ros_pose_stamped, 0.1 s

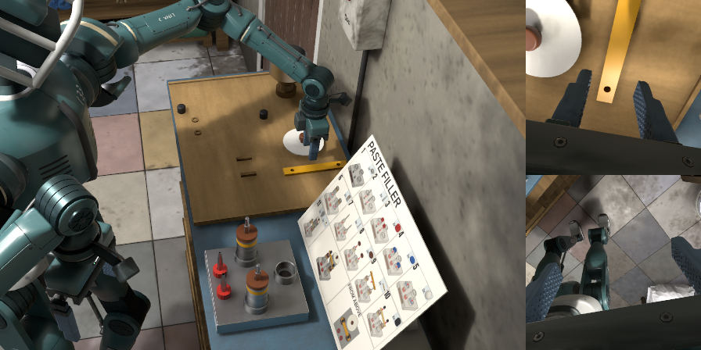R 310 -279 389, 0 0 -100, 0 -100 0, 110. L 476 474 85, -1 1 -100, 49 -87 -1, 44. Base. Camera 695 -754 1227, -19 68 -71, 95 30 3
right_pose: {position: {x: 0.3098, y: -0.2794, z: 0.3890}, orientation: {x: -1.000, y: 0.000, z: 0.000, w: 0.000}}
right_gripper: {position: 0.1100}
left_pose: {position: {x: 0.4757, y: 0.4745, z: 0.0852}, orientation: {x: -0.967, y: -0.253, z: 0.003, w: 0.005}}
left_gripper: {position: 0.0435}
base: {forward: 0.0000, left: 0.0000, turn_left: 0.000}

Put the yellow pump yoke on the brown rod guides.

right_pose: {position: {x: 0.3098, y: -0.2795, z: 0.3890}, orientation: {x: -1.000, y: 0.000, z: 0.000, w: 0.000}}
left_pose: {position: {x: 0.4757, y: 0.4745, z: 0.0772}, orientation: {x: -0.968, y: -0.252, z: 0.003, w: 0.005}}
